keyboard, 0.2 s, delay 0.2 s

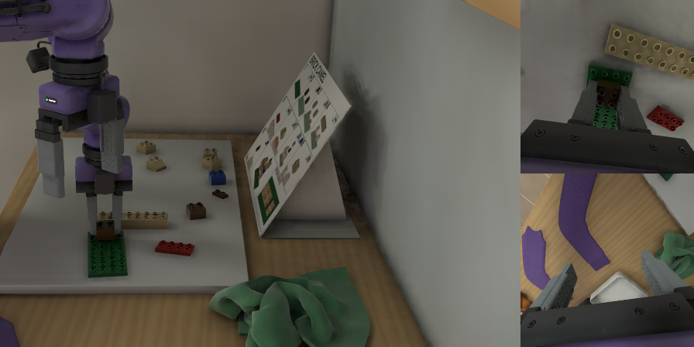R -207 381 942, 0 100 0, 53 0 85, 94. L -247 613 1280, 0 100 0, 98 0 20, 30. Base. Camera 662, 2 37 93, 100 -5 0

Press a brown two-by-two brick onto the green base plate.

L> d1 f1 w1 x30
